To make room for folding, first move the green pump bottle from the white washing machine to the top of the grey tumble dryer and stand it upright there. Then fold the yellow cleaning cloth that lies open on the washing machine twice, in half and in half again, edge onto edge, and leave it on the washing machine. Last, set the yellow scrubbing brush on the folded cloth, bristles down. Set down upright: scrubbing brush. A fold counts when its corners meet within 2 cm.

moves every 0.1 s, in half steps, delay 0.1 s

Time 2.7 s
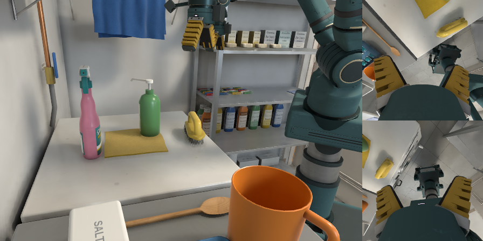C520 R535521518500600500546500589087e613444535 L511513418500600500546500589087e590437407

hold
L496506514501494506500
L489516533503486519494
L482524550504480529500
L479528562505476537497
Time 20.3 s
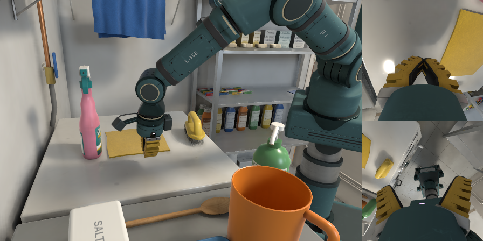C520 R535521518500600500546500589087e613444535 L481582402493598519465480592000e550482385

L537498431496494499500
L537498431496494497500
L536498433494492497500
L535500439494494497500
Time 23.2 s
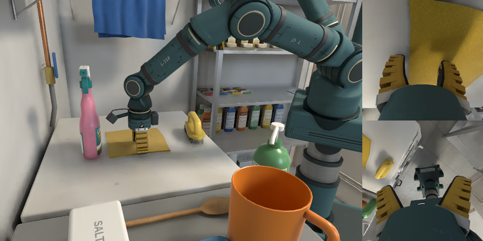C520 R535521518500600500546500589087e613444535 L469589429498600506469494595063e535492407

L494514501
L498510500
L500506500
L500508500
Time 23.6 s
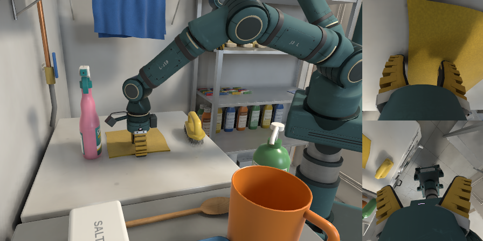C520 R535521518500600500546500589087e613444535 L468592429498600505469494595063e535494407

hold
hold
hold
L500506500500500500500
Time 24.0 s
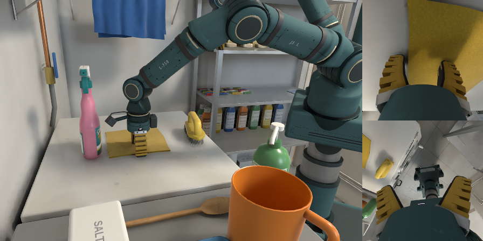C520 R535521518500600500546500589087e613444535 L468592429498600505469495595063e535494408

L500506498498498498500
L500506498498498498490
L500506498498500500500
hold
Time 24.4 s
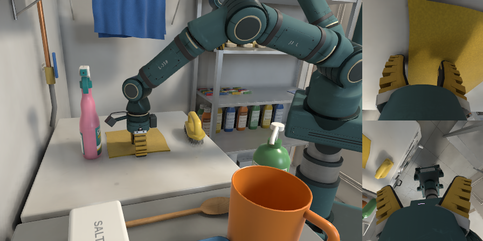C520 R535521518500600500546500589087e613444535 L468592429499600503469496595063e534494408

hold
hold
hold
L502508498500500498490
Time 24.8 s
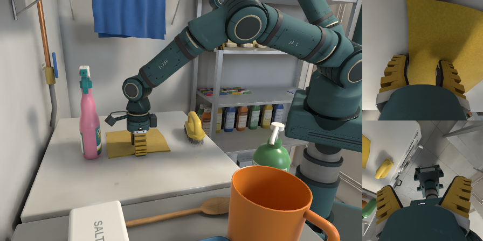C520 R535521518500600500546500589087e613444535 L468591429498600504469496595056e534494408

hold
L502510498500500498490
L502508498500500500500
L502510500500500500496
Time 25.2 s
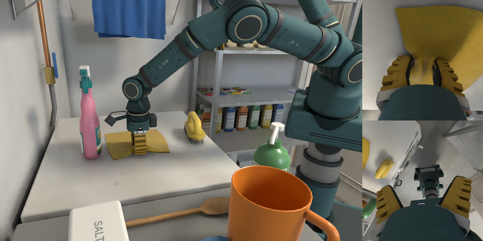C520 R535521518500600500546500589087e613444535 L468591429498600505469495595041e535493408

hold
hold
L502508498500500498490
L502506498504500501500
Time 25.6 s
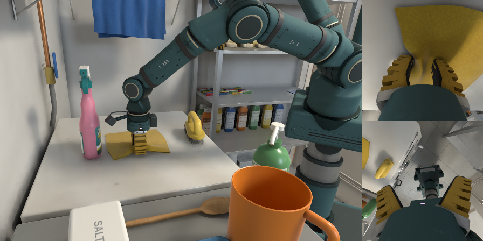C520 R535521518500600500546500589087e613444535 L468591429498600505469495595031e535493408

L503506494508500501490
L503506494510500501490
L503506496512500504490
L502506498514500504490
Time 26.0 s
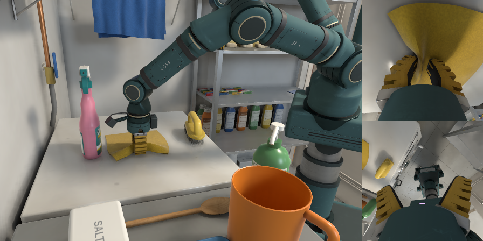C520 R535521518500600500546500589087e613444535 L468591428496599512469487594022e536494404

L500506498514500504490
hold
L499508504506500501493
L499508504504500501493
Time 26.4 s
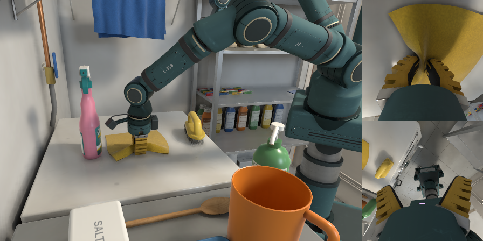C520 R535521518500600500546500589087e613444535 L468591428494598518469481593016e537494400

L499508504502502500485
hold
L499506506502500500500
hold
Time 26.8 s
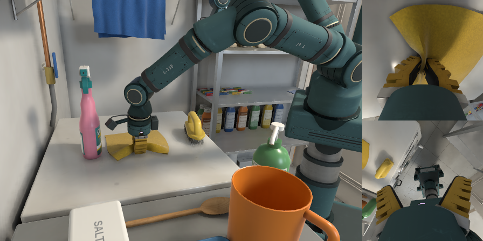C520 R535521518500600500546500589087e613444535 L468591428494598518469481593003e537494400

hold
L503484492
L511466483
L519454466
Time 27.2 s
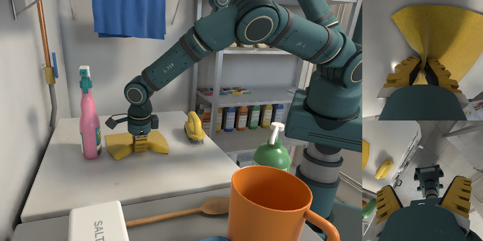C520 R535521518500600500546500589087e613444535 L469588426494598519469480593003e539491399

L529454452498498500500
L536470437498494498500
L540486425498492498500
L544494420496490497500
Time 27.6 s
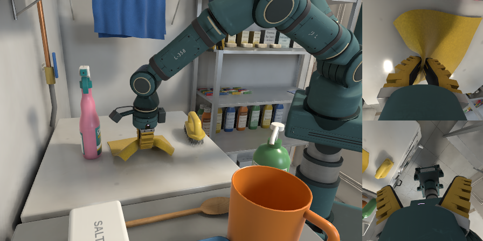C520 R535521518500600500546500589087e613444535 L476581413494598517466482592003e546483392

L544494422496490497500
L544494422496490497500
L544496422496490497500
L536496435498492500500e531488470
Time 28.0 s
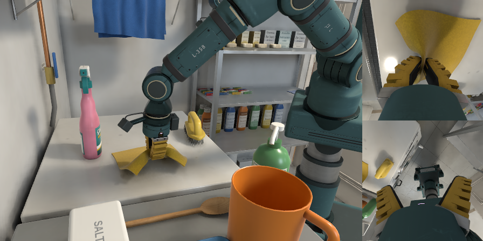C520 R535521518500600500546500589087e613444535 L486580396494599514458485590003e553477385

L527496452498494500500e524494475
L516498472e512496488
hold
hold
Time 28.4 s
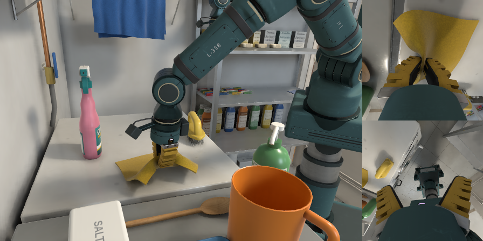C520 R535521518500600500546500589087e613444535 L490579389494599513456485589003e557476382

hold
hold
L500500500
hold
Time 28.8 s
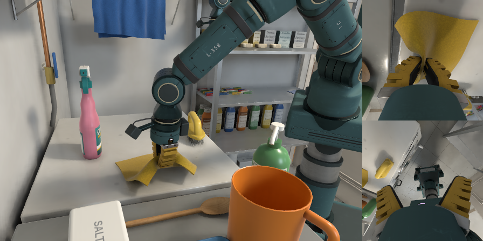C520 R535521518500600500546500589087e613444535 L490579389494599513456486589003e557476382

hold
hold
hold
hold
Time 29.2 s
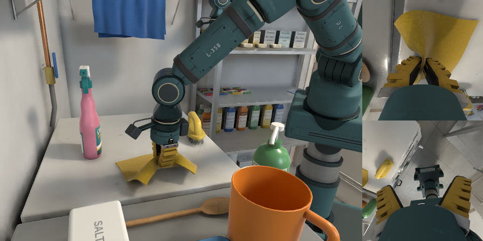C520 R535521518500600500546500589087e613444535 L490579389494599513456486589003e557476382

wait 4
L497500508489500494500
L495498518477500489500
L492496527470500483500
L492496527466500483500
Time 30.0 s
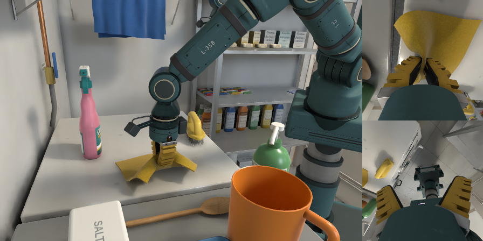C520 R535521518500600500546500589087e613444535 L489579392499600503456497590003e552475390

L490496527462500482500
L490498527462500482500
L490502527463500480500
L490506525463500480500
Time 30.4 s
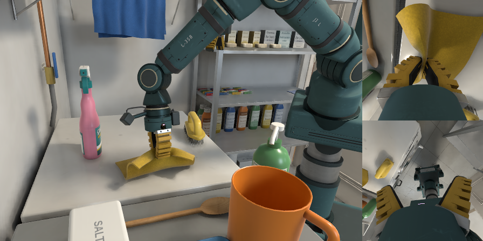C520 R535521518500600500546500589087e613444535 L487578397512596476457527586003e543477404

L490508525463500480500
L491510523462500482500
L489512523462500482500
L489514523463500480500
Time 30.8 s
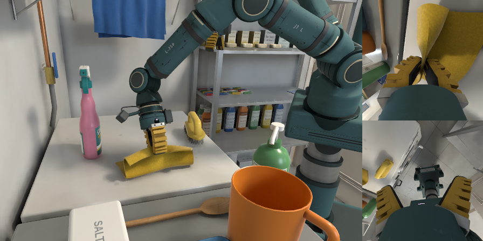C520 R535521518500600500546500589087e613444535 L485580402525583451463555575003e535486418

L489520523463500480500
L491524521464502483500e472576554
L493522517472502486500
L494518511477500489500
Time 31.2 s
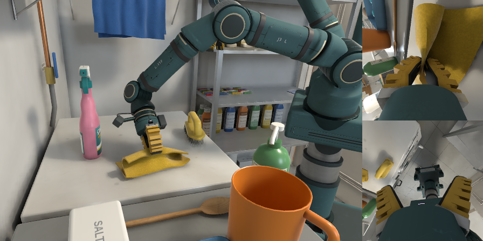C520 R535521518500600500546500589087e613444535 L483585407535563431472577557003e529501429

L497510508487500494500
hold
hold
hold
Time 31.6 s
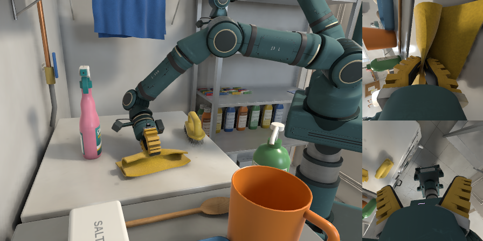C520 R535521518500600500546500589087e613444535 L482586409537556426475583551003e528505432

hold
hold
hold
L498500502
L495500505498500500500
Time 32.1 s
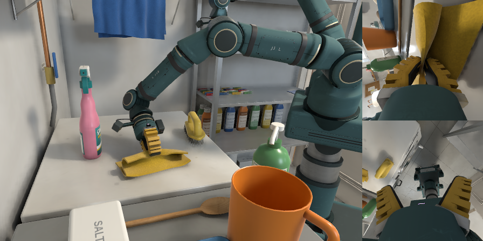C520 R535521518500600500546500589087e613444535 L482586409537556426475583551003e528505432

L495500507
L497498506500500500514
L497494504500500500512
L498490502500500500528
